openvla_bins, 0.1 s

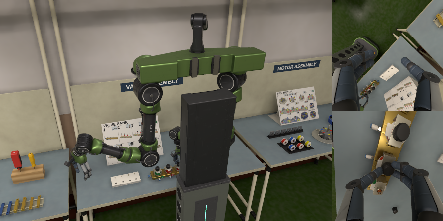R 88 362 1876, -10 80 59, -65 -51 57, 18, tips 0 -18 145, 12 17 146, -12 17 146. L -441 331 1432, 0 88 48, -79 -29 54, 60, tips 0 39 145, 12 -38 146, -12 -38 147. Base. Camera 2111, 0 -88 -48

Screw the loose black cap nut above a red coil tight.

128 128 128 128 167 149 6 128 128 128 128 128 128 128 128 128 128 128 128 128 128 128 122 128 128 128 128 128 128 128 128 128 128 128 128
